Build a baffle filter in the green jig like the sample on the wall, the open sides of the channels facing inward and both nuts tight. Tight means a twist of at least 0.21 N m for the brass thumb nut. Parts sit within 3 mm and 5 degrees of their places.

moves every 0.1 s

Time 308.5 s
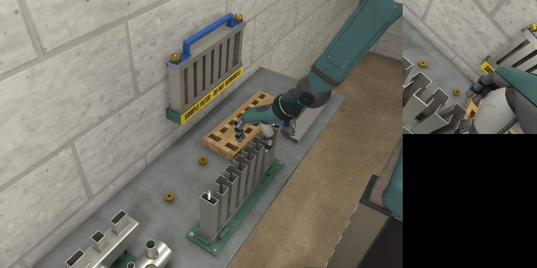C542 R539656418500600500419500558061t515509624i521584626m504584625e598524385

B425501499
B424500500
B424500502
B424500502
B424500500
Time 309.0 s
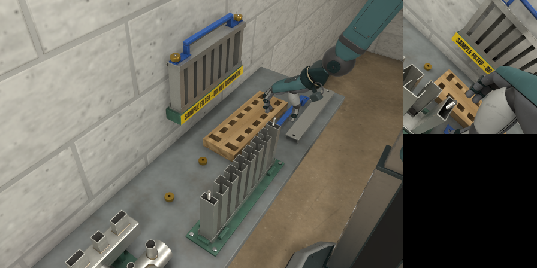C542 R565656453500600500419500558061t515509624i521584626m504584625e622524417

B425500501
B427500501
B430500500
B433500500
B436500500
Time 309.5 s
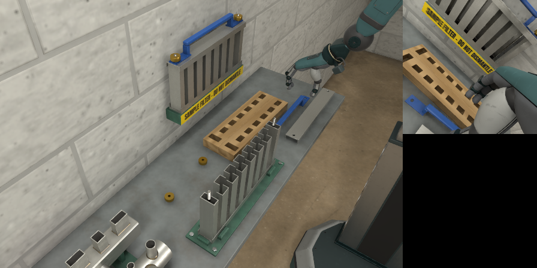C542 R587656483500600500419500558061t515509624i521584626m504584625e644524447

B440500501
B445500501
B450500500
B454500500
B460500500
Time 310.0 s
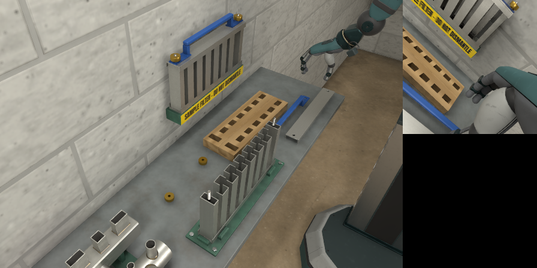C542 R603656506500600500419500558061t515509624i521584626m504584625e660524470

B467500500
B473500500
B479500500
B485500501
B492500501
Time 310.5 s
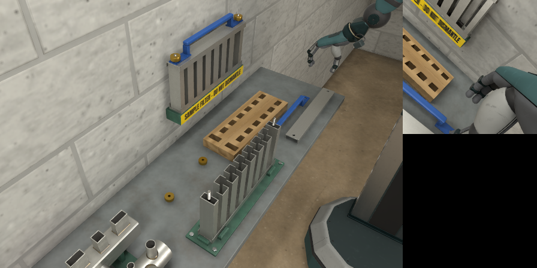C542 R611656517500600500419500558061t515509624i521584626m504584625e668524481

hold
hold
hold
hold
hold
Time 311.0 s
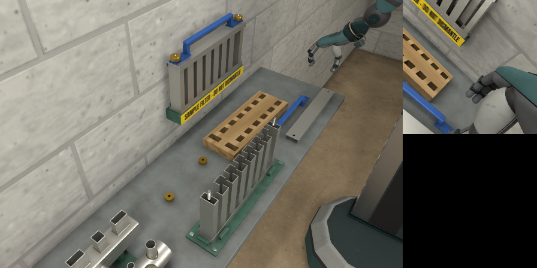C542 R612656517500600500419500558061t515509624i521584626m504584625e669524481

hold
R502510501
R506521503
R509533504501500499500
R511540505501500499500
